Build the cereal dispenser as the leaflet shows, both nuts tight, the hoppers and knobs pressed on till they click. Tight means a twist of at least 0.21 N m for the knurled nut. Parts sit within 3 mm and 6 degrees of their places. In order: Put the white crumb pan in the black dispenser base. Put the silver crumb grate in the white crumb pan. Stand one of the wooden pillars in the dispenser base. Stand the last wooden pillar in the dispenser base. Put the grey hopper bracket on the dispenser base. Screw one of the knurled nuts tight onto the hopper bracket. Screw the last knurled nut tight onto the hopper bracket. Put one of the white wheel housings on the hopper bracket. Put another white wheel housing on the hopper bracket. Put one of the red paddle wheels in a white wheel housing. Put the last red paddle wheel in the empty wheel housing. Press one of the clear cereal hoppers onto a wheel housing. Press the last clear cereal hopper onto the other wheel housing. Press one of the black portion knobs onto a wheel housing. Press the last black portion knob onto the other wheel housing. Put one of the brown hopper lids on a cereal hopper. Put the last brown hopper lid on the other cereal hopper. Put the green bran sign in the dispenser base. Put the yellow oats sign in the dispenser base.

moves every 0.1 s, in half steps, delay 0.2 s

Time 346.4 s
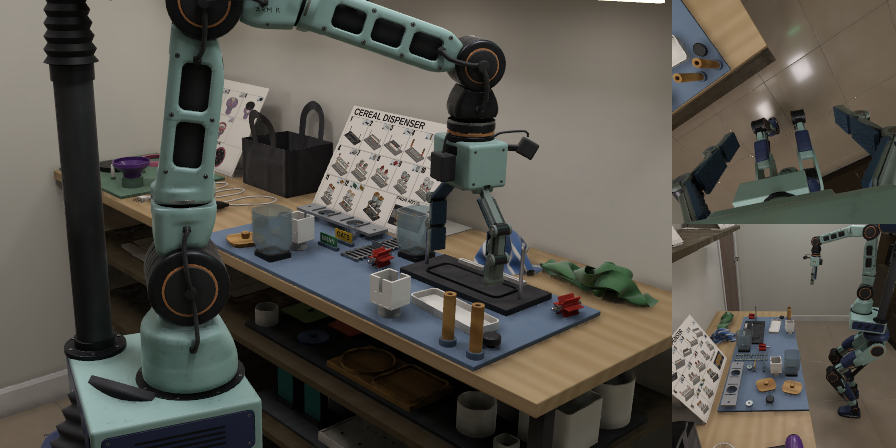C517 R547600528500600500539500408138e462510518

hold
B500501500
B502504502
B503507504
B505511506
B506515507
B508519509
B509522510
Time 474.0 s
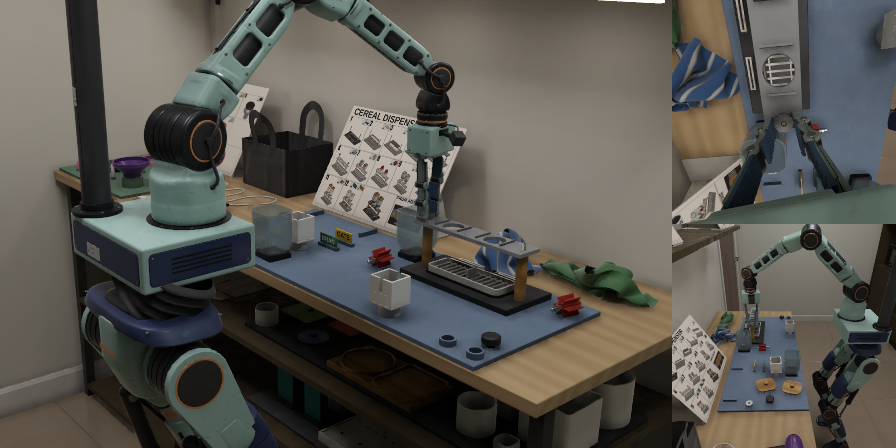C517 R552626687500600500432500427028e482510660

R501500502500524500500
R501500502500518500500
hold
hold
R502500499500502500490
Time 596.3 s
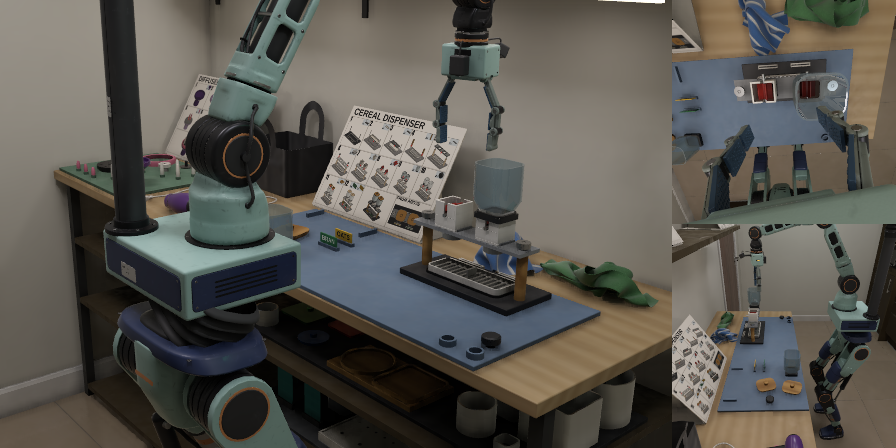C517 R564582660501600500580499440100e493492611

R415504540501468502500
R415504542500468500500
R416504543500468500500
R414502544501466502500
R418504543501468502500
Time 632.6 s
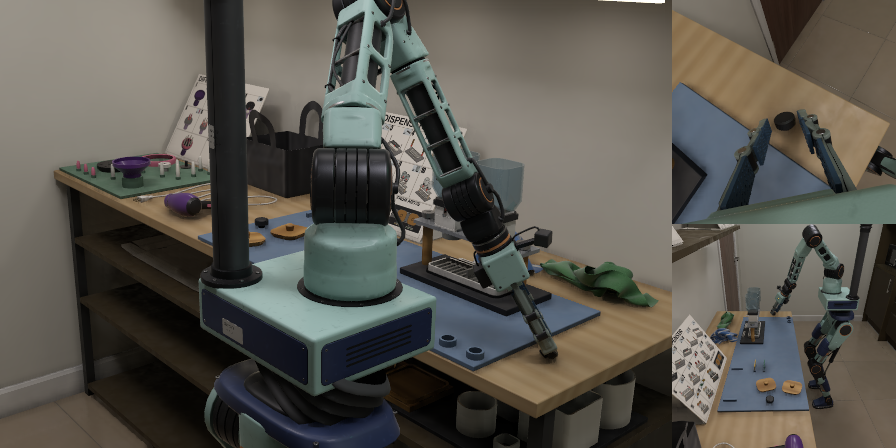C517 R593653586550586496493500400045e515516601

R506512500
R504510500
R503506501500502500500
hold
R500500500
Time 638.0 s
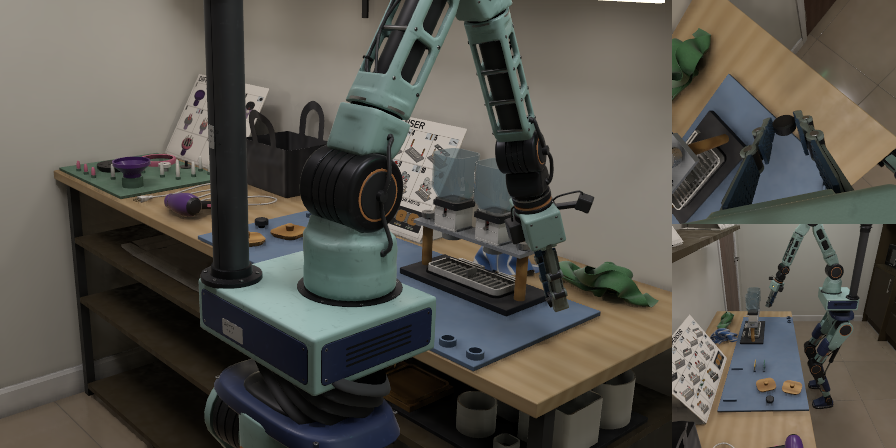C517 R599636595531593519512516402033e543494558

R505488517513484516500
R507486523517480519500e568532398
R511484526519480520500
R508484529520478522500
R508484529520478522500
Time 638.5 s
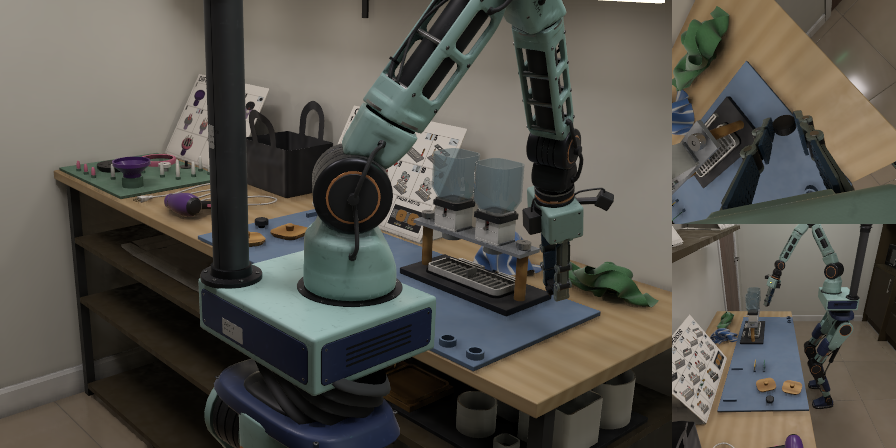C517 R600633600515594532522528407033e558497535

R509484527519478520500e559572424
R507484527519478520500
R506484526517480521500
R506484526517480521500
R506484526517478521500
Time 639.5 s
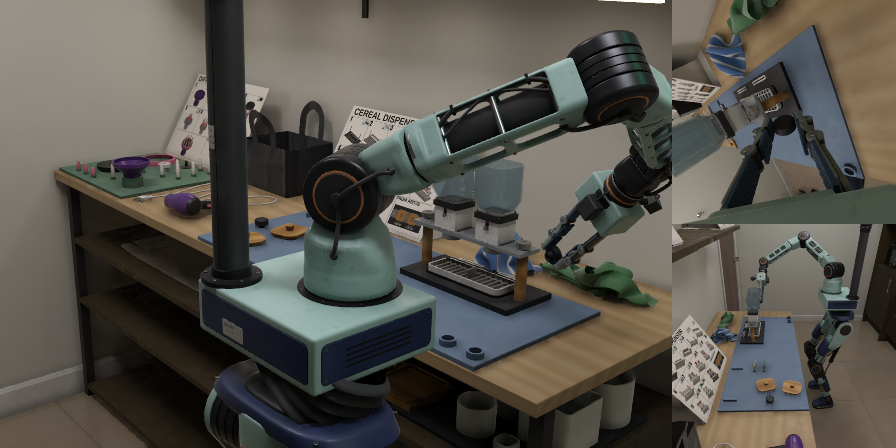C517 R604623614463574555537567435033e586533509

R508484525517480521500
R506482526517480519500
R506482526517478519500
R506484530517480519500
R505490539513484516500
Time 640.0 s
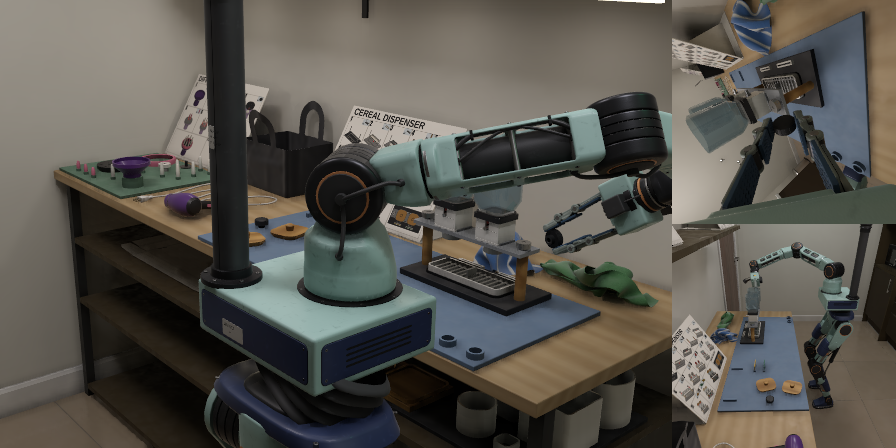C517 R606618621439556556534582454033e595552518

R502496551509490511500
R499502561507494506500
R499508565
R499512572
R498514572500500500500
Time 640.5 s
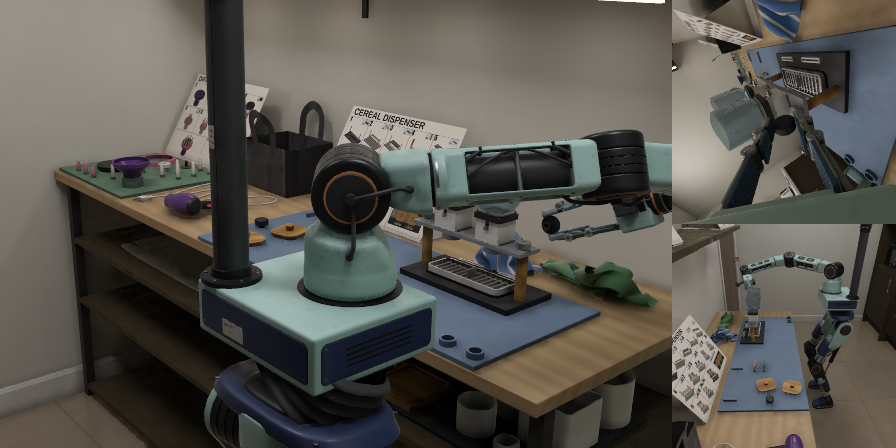C517 R607616633425542552528590467033e597566538

R493514568
R487512557
R482510544
R480510534
R474510532
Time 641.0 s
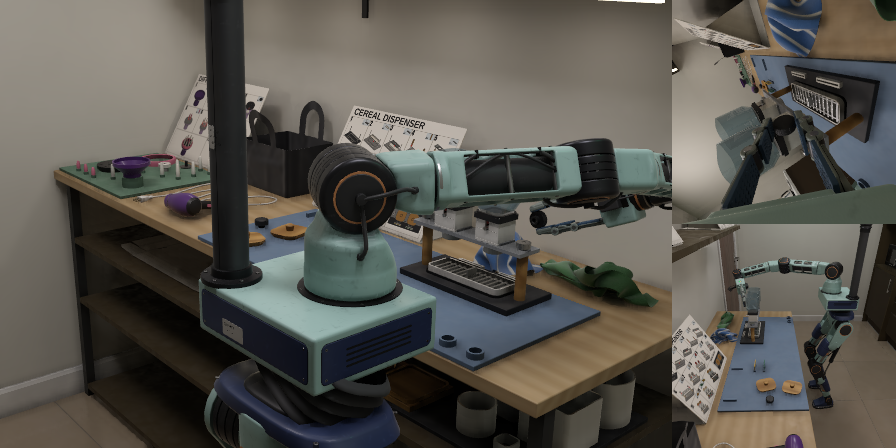C517 R605619651425541551528591468033e594573557

R474510530
R478508524e499506503
R486506514
R494504507
hold
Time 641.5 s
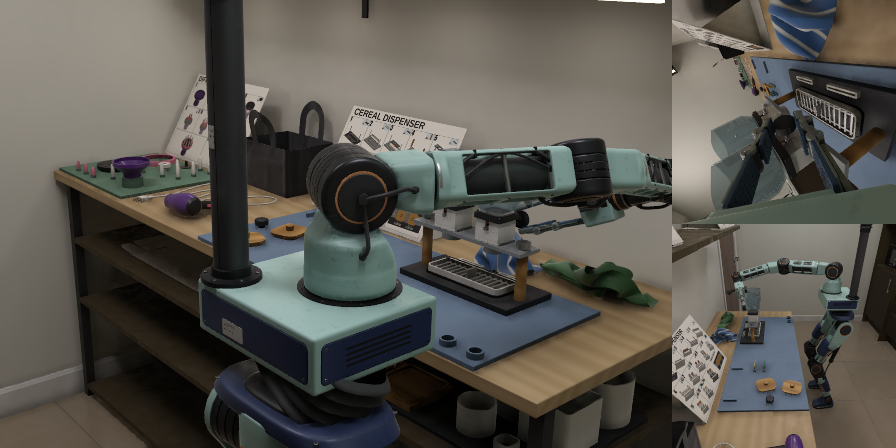C517 R599622659425541551528590468033e593574560

hold
hold
R497498499
R494498496
R491496495
R491498495
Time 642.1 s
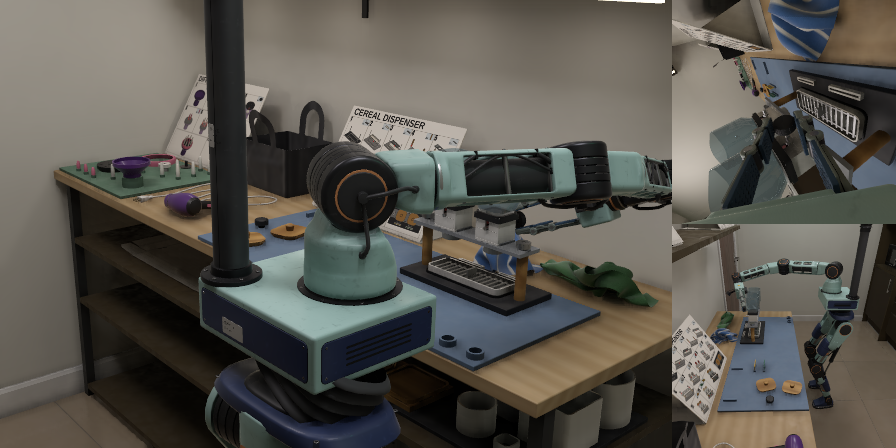C517 R598622660425541552528590468033e593574559

hold
R499500498
hold
hold
R497500497
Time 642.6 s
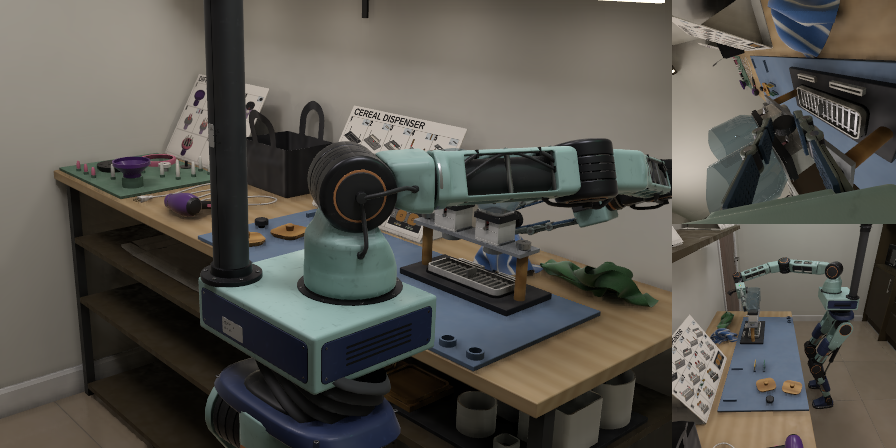C517 R596622659425541552528590468033e594572557

R496500495
R495500493
R494500496
R497500497
R499500498
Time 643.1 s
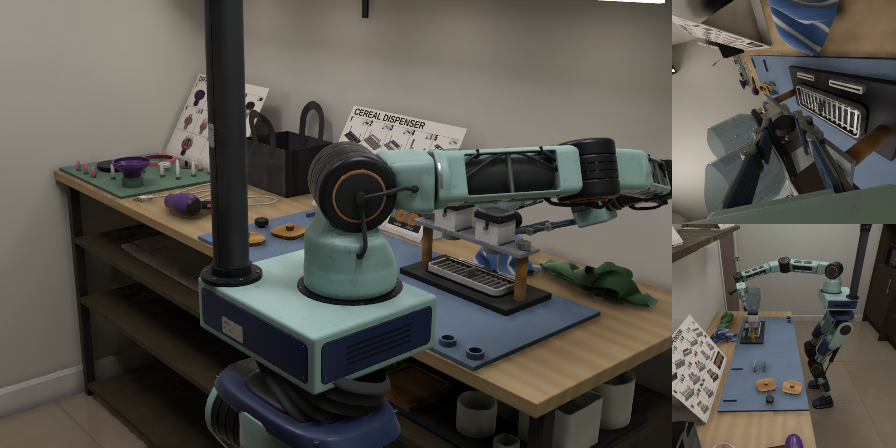C517 R595622658425541552528590468033e595572555

hold
hold
R497502499
R495502498
R494500496
hold
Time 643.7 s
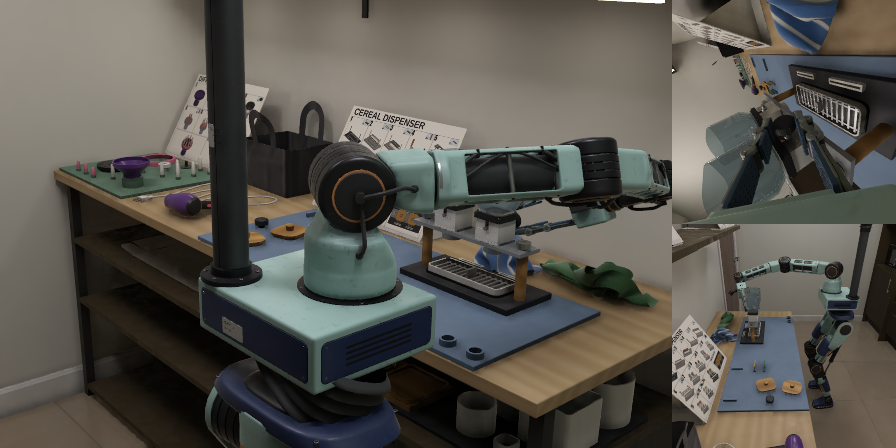C517 R595622657425541552528591468033e595571554

R497500497
hold
hold
hold
hold
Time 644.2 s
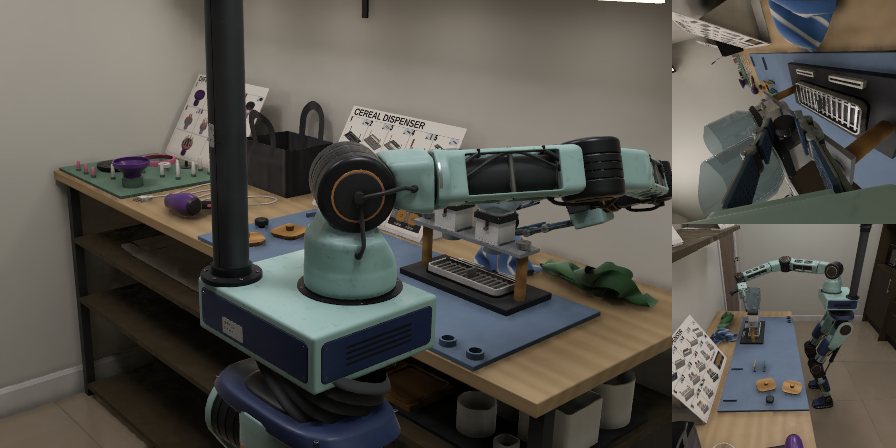C517 R593622657425541552528590468033e595571552

R497500499
R497500497
R497500497
hold
R497500499
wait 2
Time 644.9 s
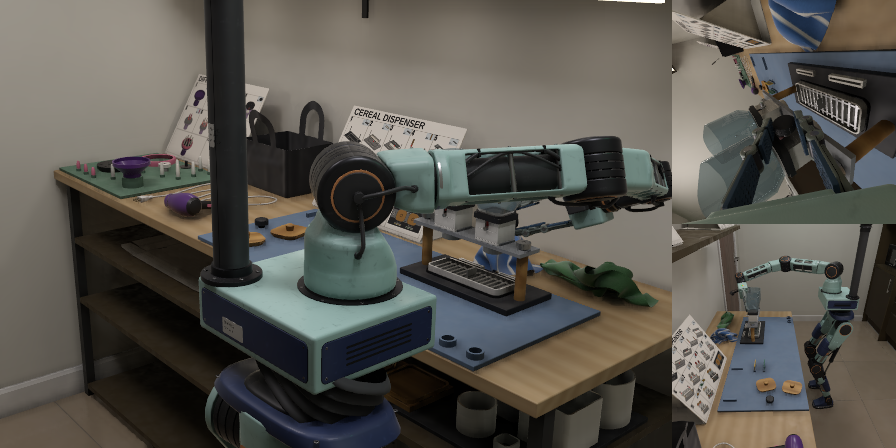C517 R593622656425541552528591468033e595571551

R498500501
R501500502
R504500505
R506500504
R503500503
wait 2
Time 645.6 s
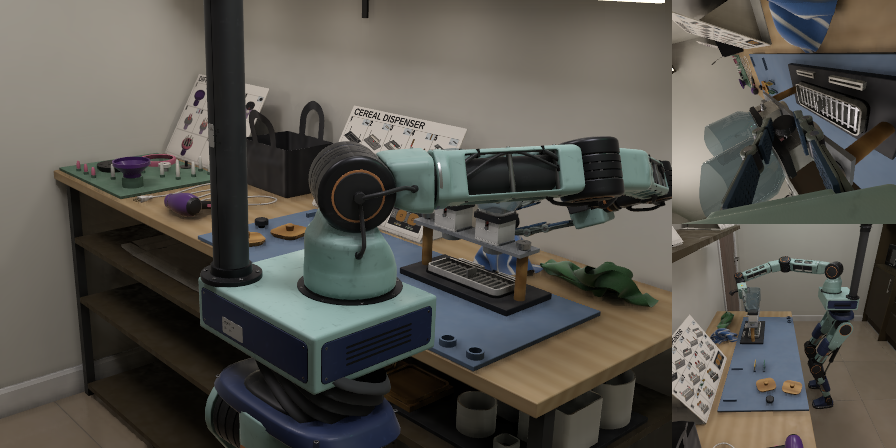C517 R594622657425541552528590468033e595571553

hold
R503500501
hold
R503500501
hold
hold
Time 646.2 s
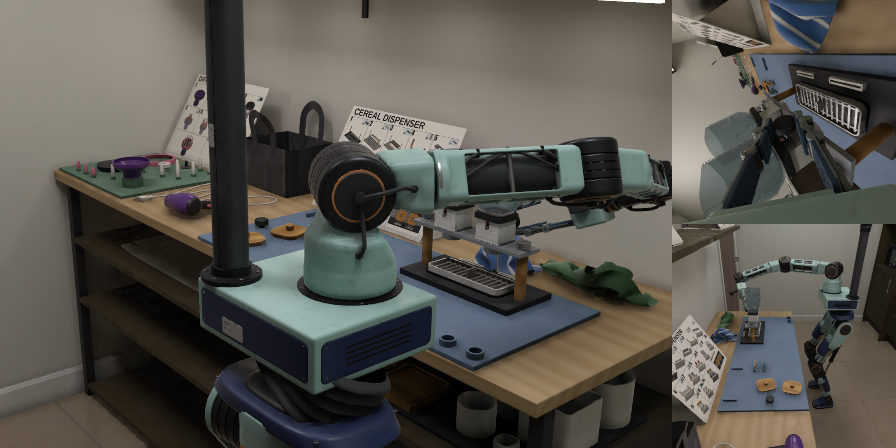C517 R594622657425541552528591468033e595571554

R500500500
R497500499
hold
hold
hold
R500500500500500500510
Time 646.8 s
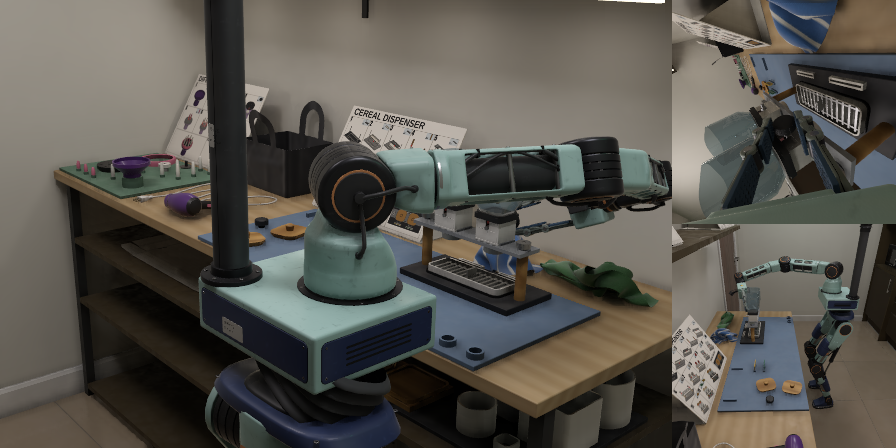C517 R594622657425541552528590468033e595571553

hold
hold
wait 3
R500500500500500500488
hold
hold
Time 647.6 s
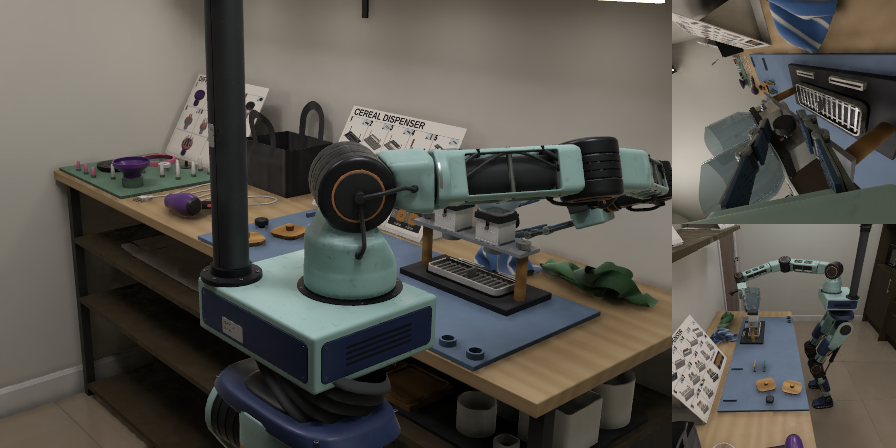C517 R594622657425541552528590468044e595571553

hold
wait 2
R499500498
R497500499
hold
hold
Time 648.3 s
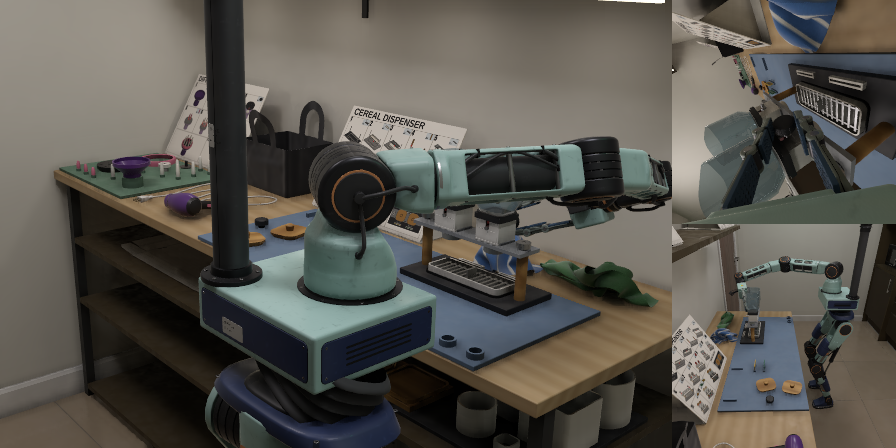C517 R594622657425541552528591468034e595571553

hold
R500500500500500500510
hold
hold
hold
hold
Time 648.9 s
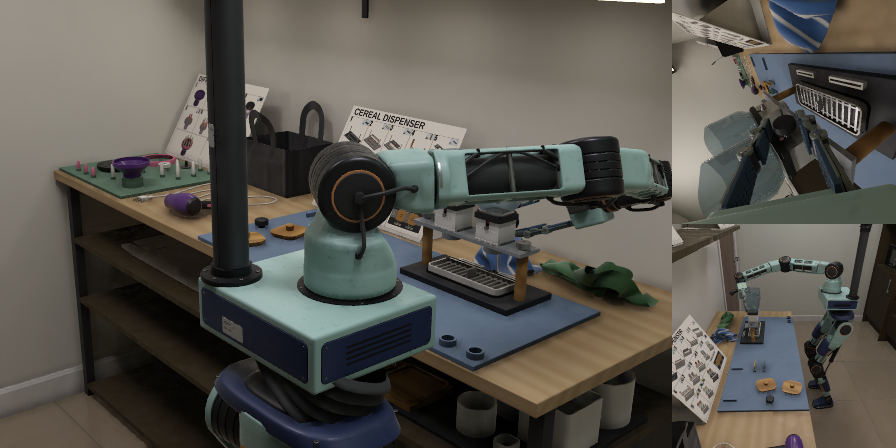C517 R594622657425541552528590468044e595571553

hold
R511494491
R525486483
R537480474
R537480469
R533480458
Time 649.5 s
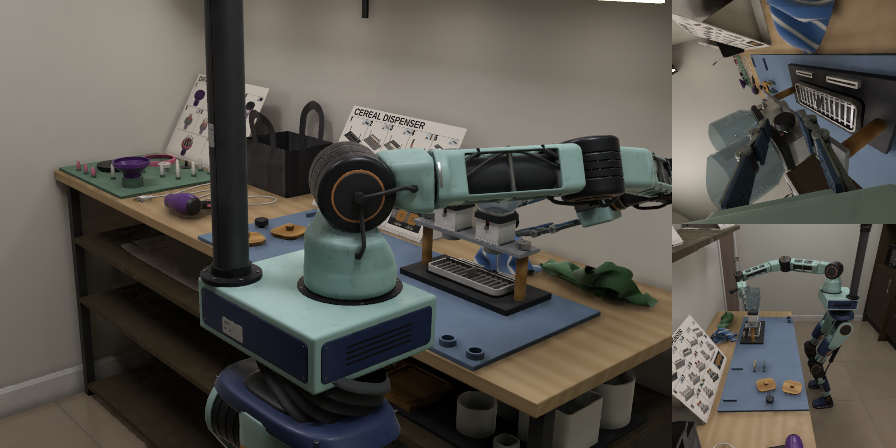C517 R597620655425541552528590468044e595571553

R527482445
R520486427e511488437
R512488415499498498500
R503488419500496494500
R495490431497494488500
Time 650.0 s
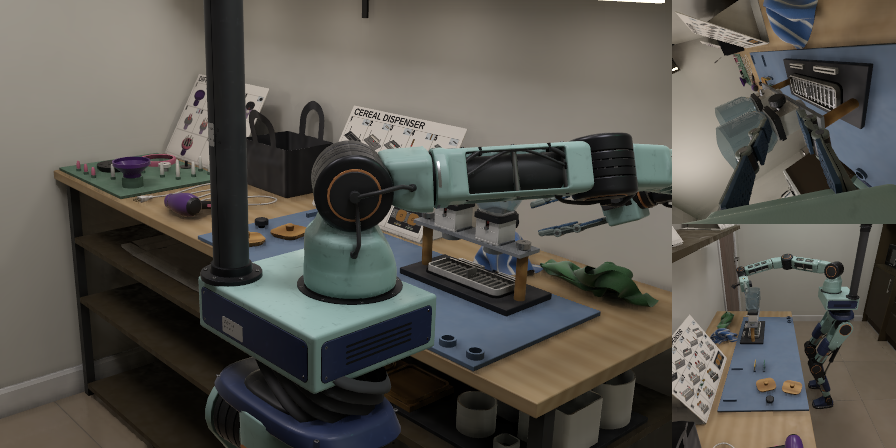C517 R605616640425542552528590468044e597568544

R486492445495490478500
R479496459495486472500
R473498466493486468500
R474500468493486466500
R474498468494486464500
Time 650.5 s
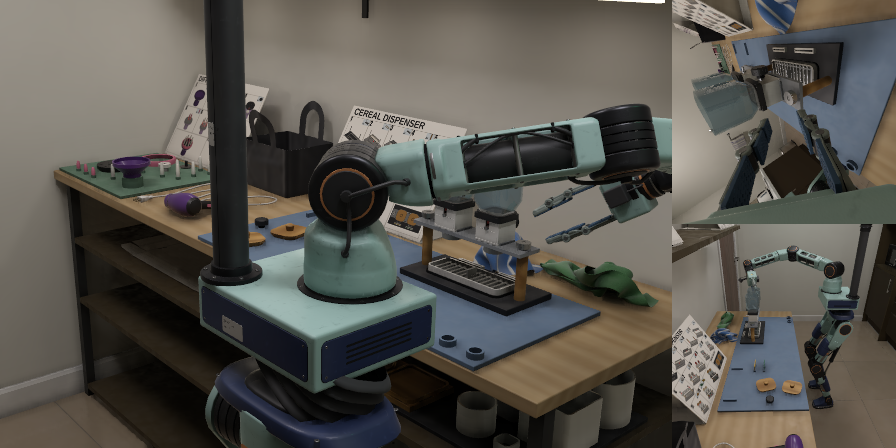C517 R602614624431556545546583468044e596555528

R473498470494484466500e473436472
R473498470493484468500
R473498470493486466500
R474496469494486466500
R474498469494486466500
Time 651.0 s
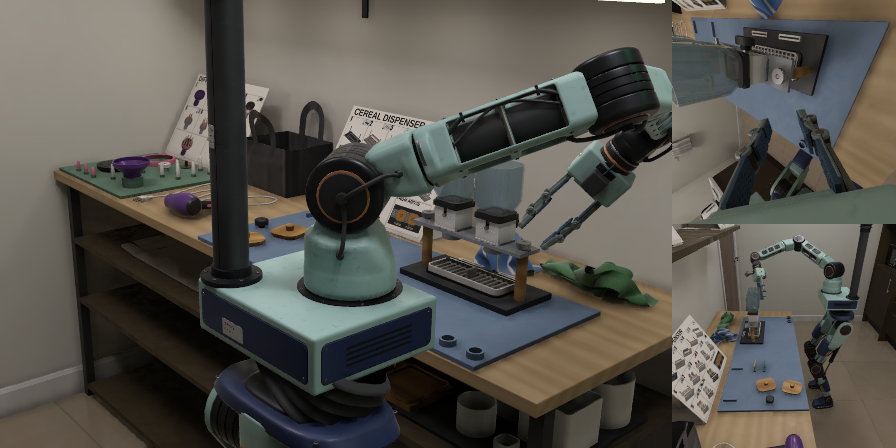C517 R595614615448579533574561472044e590537520

R476498469493486466500
R473498470493486468500
R470498474494482470500
R466498480492480471500
R462500487492476475500e462456512
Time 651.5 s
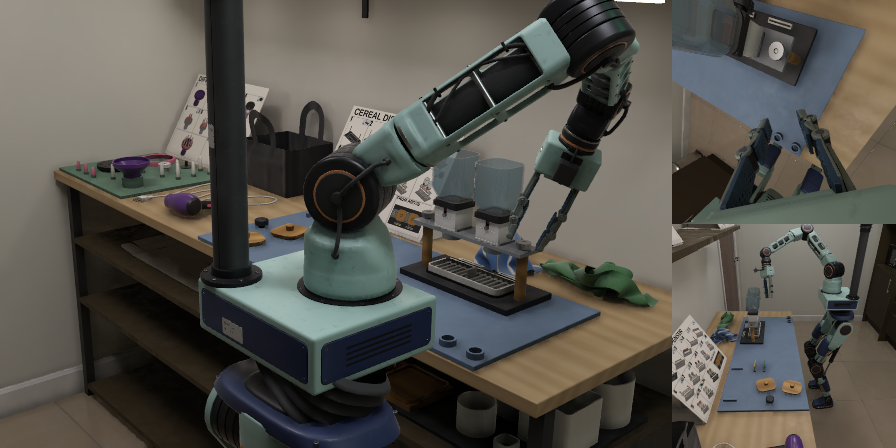C517 R587613607472593523593533481044e578518515

R460500493493474479500
R455504497490472482500
R447504503489468485500
R444506506490466487500
R447506503490468487500
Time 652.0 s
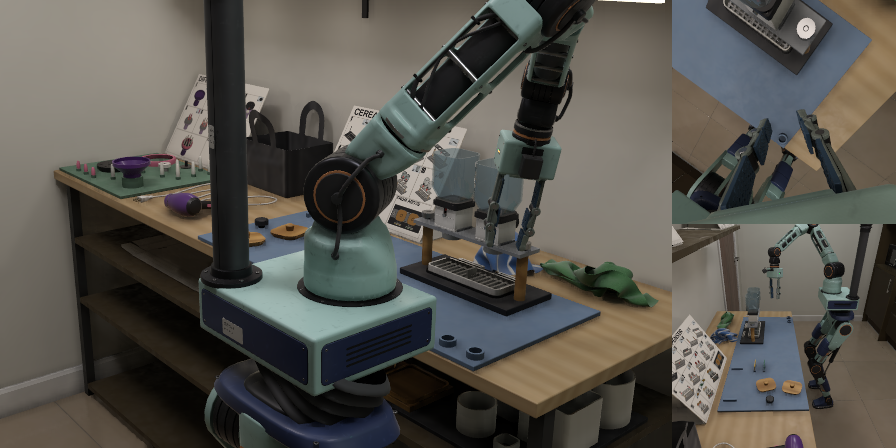C517 R576614605488599512599511503044e567505519

R451506501491470489500
R453506502491472489500e488488529
R466504501494478492500
R479502502496486495500
R490500502
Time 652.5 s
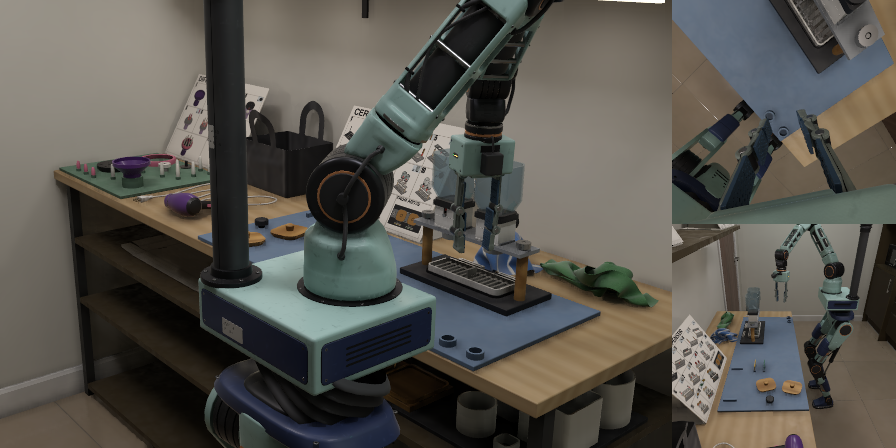C517 R563615605499600501595501531044e562500528

hold
R500500500500500500500
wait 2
B500502500
B500504500
B500507500
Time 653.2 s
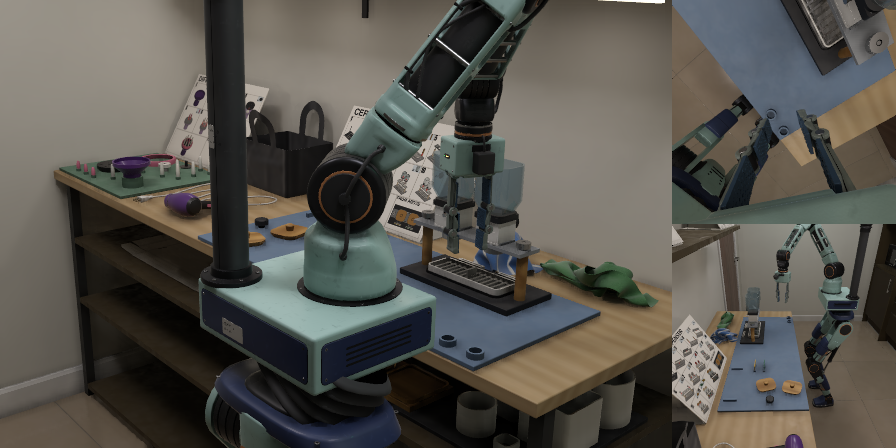C517 R561615605500600500594500535044e561499530

B500510500
B500513500
B500515500
B500517500
B500520500
